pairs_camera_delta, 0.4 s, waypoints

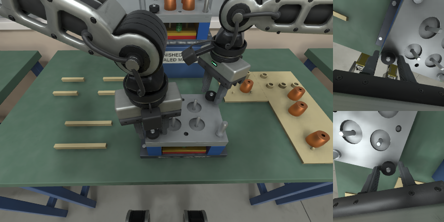R 126 -48 427, 0 61 79, -49 -69 54, 43. L -32 46 355, 0 61 79, 98 -16 12, 43. Base. Head 0 52. Camera 420, 0 -62 -79

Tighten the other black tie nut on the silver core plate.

R: position x=+0 y=+1 z=+1 rotation rx=+0.0 ry=-6.5 rz=-8.3 grip=-40 | L: position x=-1 y=+0 z=+0 rotation rx=+0.0 ry=-6.5 rz=-8.3 grip=-40 | base forward=+0 left=+0 turn_left=+0.0 | head pan=-0.1 tilt=+0.0
